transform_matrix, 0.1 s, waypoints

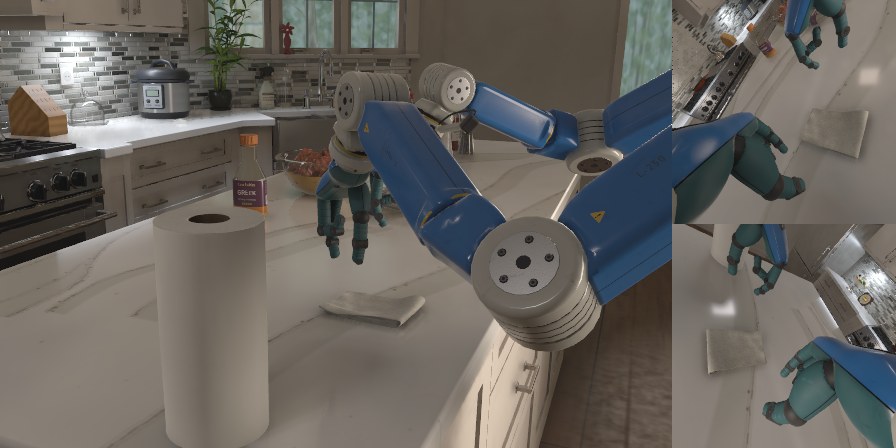R 584 -114 126, -11 -8 -99, 81 57 -14, 28, tips 15 17 124, 15 76 125, 6 44 74. L 591 103 125, -11 8 -99, -81 57 14, 27, tips 15 -18 125, 15 -76 125, 7 -44 74. Base. Camera 246 941 402, 38 -89 -25, -92 -40 1
right matrix: -0.575 0.811 -0.111 0.584 0.818 0.570 -0.079 -0.114 -0.001 -0.136 -0.991 0.126; gripper: 0.028; thumb: 0.015 0.017 0.124; index: 0.015 0.076 0.125; middle: 0.006 0.044 0.074
left matrix: -0.571 -0.813 -0.112 0.591 -0.821 0.565 0.083 0.103 -0.004 0.140 -0.990 0.125; gripper: 0.027; thumb: 0.015 -0.018 0.125; index: 0.015 -0.076 0.125; middle: 0.007 -0.044 0.074
base: 0.000 0.000 0.000

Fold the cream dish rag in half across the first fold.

done
